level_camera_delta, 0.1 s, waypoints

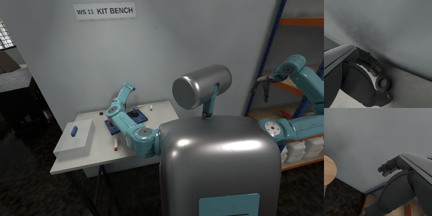R 528 393 722, 0 100 0, -6 0 100, 96, tips 15 -12 123, 21 106 124, 4 106 125. L -353 601 966, 0 100 0, 97 0 -26, 45, tips 15 -17 124, 24 -77 125, 7 -77 126. Base. Camera 616, -2 53 85, 100 4 0

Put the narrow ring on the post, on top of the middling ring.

R500500500 L500500500500500500497t500498500i500502500m500503499 B499500500
